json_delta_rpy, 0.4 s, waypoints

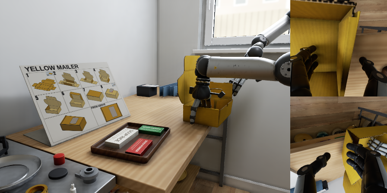R 416 -217 942, 35 36 -86, -18 93 32, 40, tips 0 -30 145, 23 28 146, 0 28 146, -23 27 147. L 480 90 866, 5 9 -99, 0 100 9, 106, tips 0 63 145, 23 -62 146, 0 -61 147, -23 -61 147. Base. Camera 173 924 1138, 57 -80 -20, -82 -58 -1

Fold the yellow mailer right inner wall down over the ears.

{"right": {"position": {"x": 39.2, "y": 29.6, "z": 19.1}, "rotation": {"roll": -3.3, "pitch": 11.7, "yaw": -2.6}, "thumb": {"thumb_x": 0.0, "thumb_y": 0.1, "thumb_z": 0.1}, "index": {"index_x": 0.0, "index_y": -0.3, "index_z": 0.4}, "middle": {"middle_x": 0.0, "middle_y": 0.2, "middle_z": 0.1}, "ring": {"ring_x": 0.0, "ring_y": 0.4, "ring_z": 0.1}}, "left": {"position": {"x": -0.4, "y": 0.1, "z": -9.6}, "rotation": {"roll": 3.1, "pitch": -1.0, "yaw": 0.1}, "thumb": {"thumb_x": 0.0, "thumb_y": -0.5, "thumb_z": 0.0}, "index": {"index_x": 0.0, "index_y": 0.1, "index_z": 1.0}, "middle": {"middle_x": 0.0, "middle_y": 0.4, "middle_z": 0.0}, "ring": {"ring_x": 0.0, "ring_y": -1.0, "ring_z": 0.4}}, "base": {"forward": 0.1, "left": 0.1, "turn_left": 0.0}}
